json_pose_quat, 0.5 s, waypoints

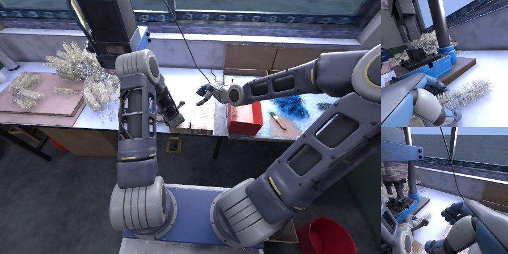R 630 1 995, 0 68 -73, 100 0 0, 54, tips 13 6 104, 18 73 106, 3 73 105, -10 73 102. L 751 187 771, 63 -9 -77, -34 -93 -17, 34, tips 13 -13 105, 18 -60 105, 4 -60 105, -10 -61 102. Camera 134 5 1485, 57 4 -82, 7 -100 0
{"right": {"position": [0.630, 0.001, 0.995], "rotation": [0.259, -0.657, -0.660, -0.258], "gripper": 0.054, "thumb": [0.013, 0.006, 0.104], "index": [0.018, 0.073, 0.106], "middle": [0.003, 0.073, 0.105], "ring": [-0.010, 0.073, 0.102]}, "left": {"position": [0.751, 0.187, 0.771], "rotation": [0.022, -0.922, 0.191, -0.337], "gripper": 0.034, "thumb": [0.013, -0.013, 0.105], "index": [0.018, -0.060, 0.105], "middle": [0.004, -0.060, 0.105], "ring": [-0.010, -0.061, 0.102]}}

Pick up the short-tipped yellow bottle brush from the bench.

{"right": {"thumb": [0.013, 0.005, 0.104], "index": [0.018, 0.073, 0.105]}, "left": {"position": [0.748, 0.187, 0.783], "rotation": [0.019, -0.920, 0.199, -0.337], "gripper": 0.015, "thumb": [0.013, -0.021, 0.104], "index": [0.018, -0.055, 0.105], "middle": [0.004, -0.055, 0.105], "ring": [-0.010, -0.051, 0.102]}}
